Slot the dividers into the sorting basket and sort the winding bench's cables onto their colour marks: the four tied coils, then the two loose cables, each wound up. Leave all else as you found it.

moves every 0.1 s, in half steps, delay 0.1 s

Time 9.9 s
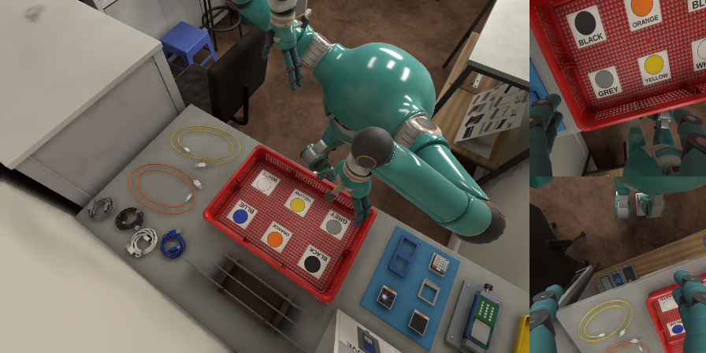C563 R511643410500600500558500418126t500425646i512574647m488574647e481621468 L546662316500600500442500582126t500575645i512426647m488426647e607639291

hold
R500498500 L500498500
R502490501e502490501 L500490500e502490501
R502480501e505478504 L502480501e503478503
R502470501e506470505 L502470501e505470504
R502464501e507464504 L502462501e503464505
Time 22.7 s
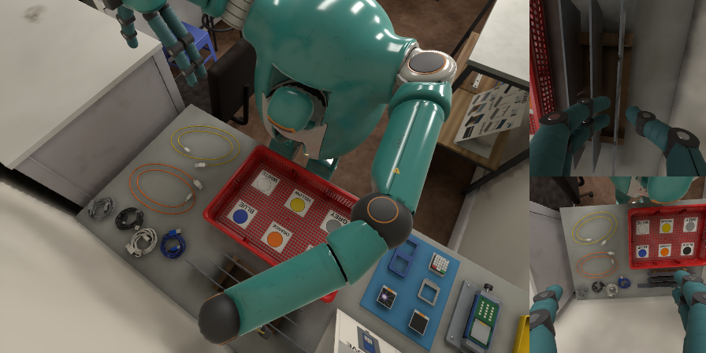C563 R457579347500600500582500442126t500425646i512574647m488574647e423556403 L483681255506599509443510419016t500517645i512484646m488484646e545609284

L501526502t500494498i500505499m500505499
L503524500t500491497i500507498m500507498
L501522502t500490496i500508497
L501518502t500505502i500497501m500497501
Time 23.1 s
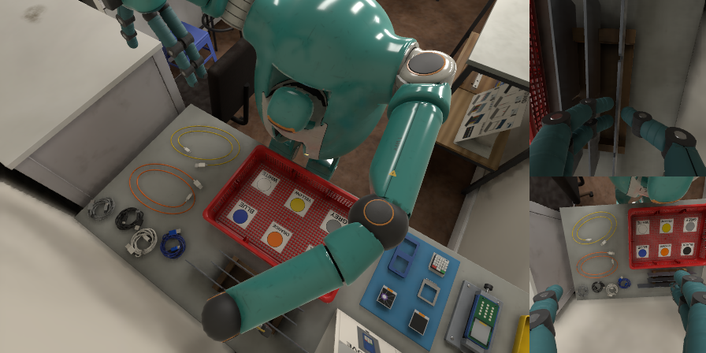C563 R457579347500600500582500442126t500425646i512574647m488574647e423556403 L483686255506599509443511419005t500511643i512488645m488489645e544612284

L500510500499500498500t500509504i500494503m500494503
Lt500511504i500494503m500493502
Lt500504502m500497502
Li500499500m500499500
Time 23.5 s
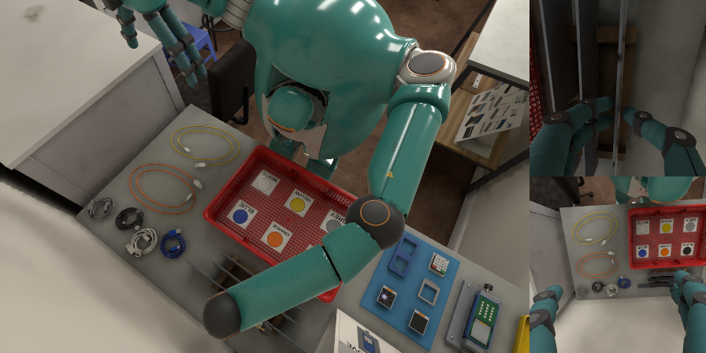C563 R457579347500600500582500442126t500425646i512574647m488574647e423556403 L483688255507599508443511419012t500515645i512486647m488486647e544613284

Lt500499500m500501500
Lt500495500i500505500m500505500
Lt500494500m500506500
Lt500494500i500505500m500506500
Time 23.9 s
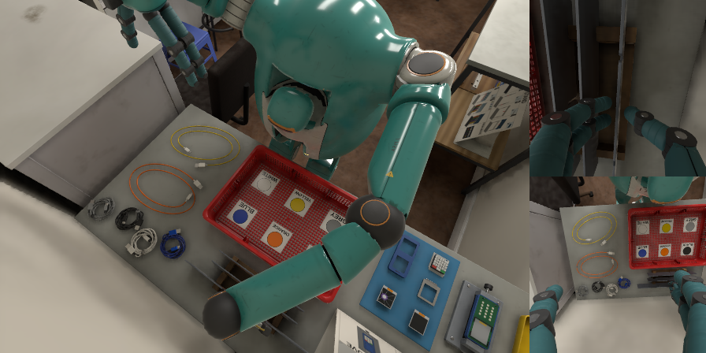C563 R457579347500600500582500442126t500425646i512574647m488574647e423556403 L483688255506599508443510418011t500514646i512486647m488487647e544613284

Lt500494500i500506500m500506500
Lt500494500i500506500m500506500
Li500506500
Lt500493496i500505497m500506497
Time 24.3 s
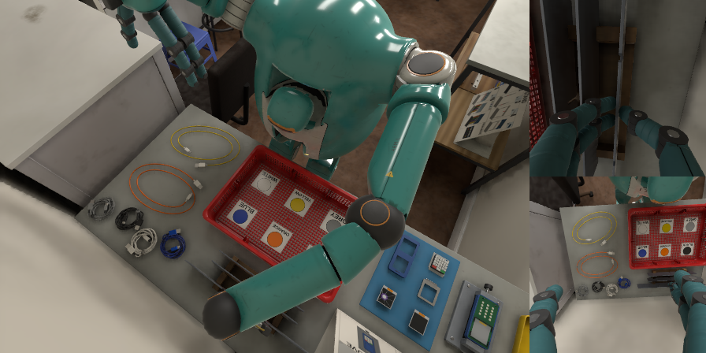C563 R457579347500600500582500442126t500425646i512574647m488574647e423556403 L483688255506599508443510418000t500509647i512492647m488492648e544613284

Lt500480488i500514492m500516491
Lt500470479i500522486m500524485
L500496500t500468478i500524486m500526485
L501474502i500525486m500526485
